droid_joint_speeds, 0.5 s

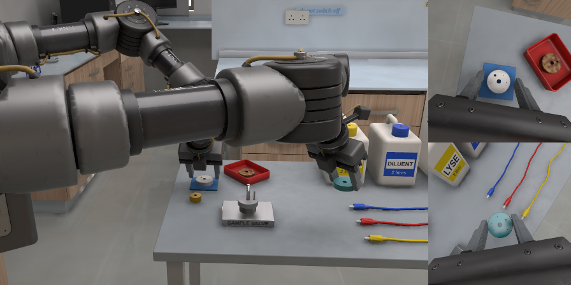R joints 91 12 -97 60 -60 -14 -56, 757 -114 127, 51 11 -86, 20 -98 0, 47. L joints 98 8 -131 88 -73 -13 44, 604 242 35, 31 42 -85, 81 -59 0, 60. Torso joints 754. Camera 89 -722 537, 46 81 -35, 87 -49 0

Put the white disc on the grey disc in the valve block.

[0.00, 0.00, 0.00, 0.00, 0.00, 0.00, 0.00, 0.67, -0.03, -0.01, -0.01, -0.03, 0.02, -0.02, -0.01, 0.45, 0.000]
